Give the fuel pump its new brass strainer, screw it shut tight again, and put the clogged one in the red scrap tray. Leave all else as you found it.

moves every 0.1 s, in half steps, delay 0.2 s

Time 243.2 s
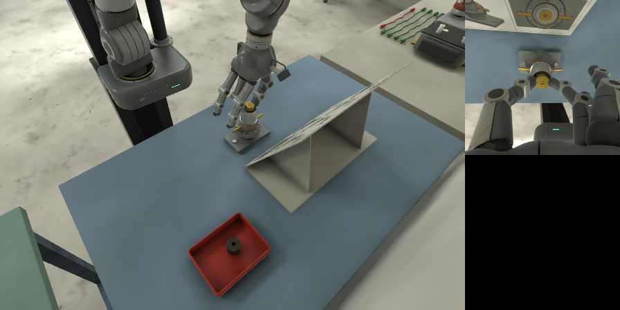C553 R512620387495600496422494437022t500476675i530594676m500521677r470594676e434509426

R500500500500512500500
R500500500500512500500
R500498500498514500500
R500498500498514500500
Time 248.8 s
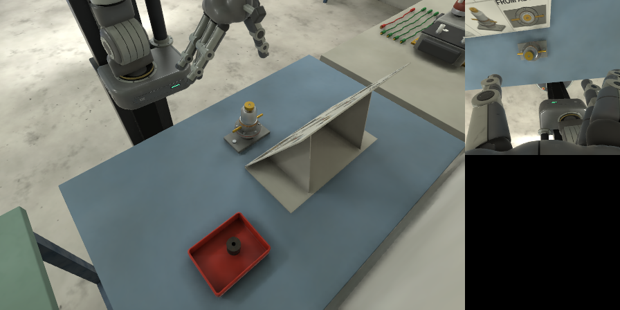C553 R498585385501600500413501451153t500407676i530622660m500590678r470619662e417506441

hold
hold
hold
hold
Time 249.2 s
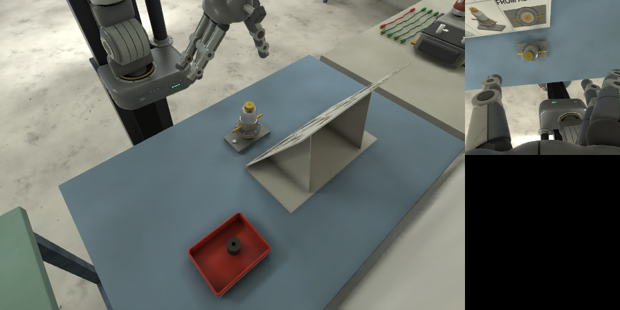C553 R498585385501600500413501451153t500407676i530622660m500590678r470619662e417506441

done
